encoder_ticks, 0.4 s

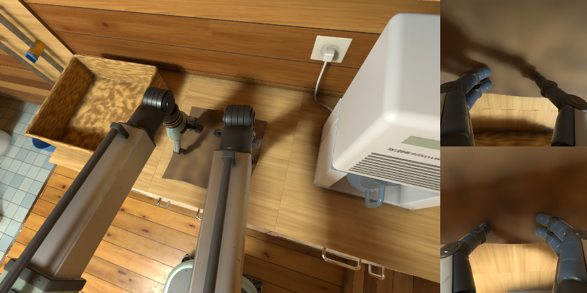R joints -10 80 267 0 -80 11, 718 -52 20, 1 0 -100, 100 -2 1, 71, tips 0 -45 146, 12 43 147, -12 43 146. L joints -2 80 262 0 -80 0, 723 148 20, 1 0 -100, -100 2 -1, 70, tips 0 44 146, 12 -43 147, -12 -43 147. Torso joints 672. Camera 494 -148 705, 31 24 -92, 29 -94 -15
1935,2959,267,2048,1141,2177,71,0,-45,146,12,43,147,-12,43,146,2027,2959,262,2049,1142,2053,70,0,44,146,12,-43,147,-12,-43,147,672

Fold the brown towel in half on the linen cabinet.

1935,2956,268,2048,1143,2178,61,0,-40,146,12,38,146,-12,38,146,2027,2956,263,2049,1144,2052,60,0,39,145,12,-38,146,-12,-38,146,672
